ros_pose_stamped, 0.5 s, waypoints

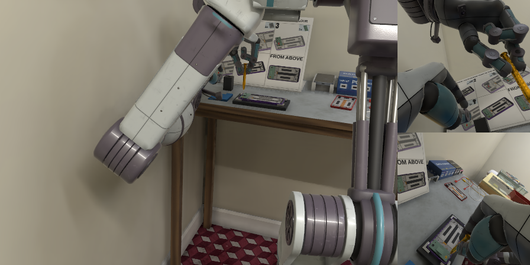R 587 259 941, 1 -9 -100, 2 -100 9, 0, tips 21 46 153, 25 69 155, 9 56 79. L 672 355 902, 88 -31 -36, -41 -10 -91, 0, tips 22 -45 154, 25 -71 155, 9 -55 93. Base. Camera -818 214 1254, 92 13 -37, 15 -99 3
right_pose: {position: {x: 0.5873, y: 0.2589, z: 0.9411}, orientation: {x: 0.999, y: 0.010, z: 0.006, w: 0.046}}
right_gripper: {position: 0.0000}
right_thumb: {thumb_x: 0.0213, thumb_y: 0.0455, thumb_z: 0.1527}
right_index: {index_x: 0.0245, index_y: 0.0686, index_z: 0.1546}
right_middle: {middle_x: 0.0088, middle_y: 0.0560, middle_z: 0.0787}
left_pose: {position: {x: 0.6718, y: 0.3550, z: 0.9016}, orientation: {x: -0.552, y: 0.613, z: -0.498, w: 0.269}}
left_gripper: {position: 0.0000}
left_thumb: {thumb_x: 0.0220, thumb_y: -0.0453, thumb_z: 0.1537}
left_index: {index_x: 0.0246, index_y: -0.0709, index_z: 0.1550}
left_middle: {middle_x: 0.0086, middle_y: -0.0545, middle_z: 0.0926}
base: {forward: 0.0000, left: 0.0000, turn_left: 0.000}

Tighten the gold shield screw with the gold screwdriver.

right_pose: {position: {x: 0.5878, y: 0.2586, z: 0.9423}, orientation: {x: 0.901, y: 0.432, z: 0.032, w: 0.033}}
right_thumb: {thumb_x: 0.0243, thumb_y: 0.0628, thumb_z: 0.1468}
right_index: {index_x: 0.0278, index_y: 0.0500, index_z: 0.1470}
right_middle: {middle_x: 0.0088, middle_y: 0.0560, middle_z: 0.0786}
left_pose: {position: {x: 0.6721, y: 0.3552, z: 0.9028}, orientation: {x: -0.551, y: 0.613, z: -0.498, w: 0.269}}
left_gripper: {position: 0.0006}
left_thumb: {thumb_x: 0.0218, thumb_y: -0.0454, thumb_z: 0.1537}
left_index: {index_x: 0.0244, index_y: -0.0708, index_z: 0.1556}
left_middle: {middle_x: 0.0086, middle_y: -0.0551, middle_z: 0.0927}
base: {forward: 0.0000, left: 0.0001, turn_left: 0.000}
